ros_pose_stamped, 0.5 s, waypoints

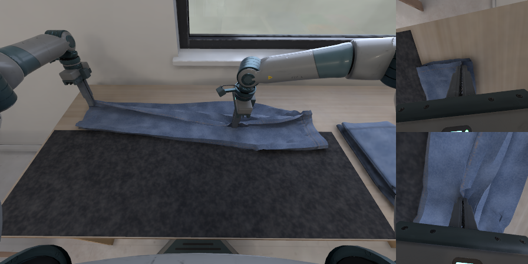R 598 -156 20, 6 0 -100, 100 0 6, 3. L 718 502 36, -17 0 -99, 99 0 -17, 3. Base. Head 0 52. Camera 132 1 558, 62 0 -79, 0 -100 0
right_pose: {position: {x: 0.5980, y: -0.1562, z: 0.0205}, orientation: {x: 0.707, y: 0.706, z: 0.020, w: 0.020}}
right_gripper: {position: 0.0028}
left_pose: {position: {x: 0.7178, y: 0.5019, z: 0.0363}, orientation: {x: -0.704, y: -0.705, z: 0.062, w: 0.060}}
left_gripper: {position: 0.0032}
base: {forward: 0.0000, left: 0.0000, turn_left: 0.000}
head: {pan: 0.002, tilt: 0.900}

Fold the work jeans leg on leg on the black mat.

right_pose: {position: {x: 0.6098, y: -0.1578, z: 0.0572}, orientation: {x: 0.707, y: 0.707, z: 0.001, w: 0.001}}
right_gripper: {position: 0.0005}
left_pose: {position: {x: 0.7177, y: 0.5016, z: 0.0368}, orientation: {x: -0.704, y: -0.705, z: 0.061, w: 0.060}}
left_gripper: {position: 0.0051}
base: {forward: 0.0007, left: 0.0000, turn_left: 0.000}
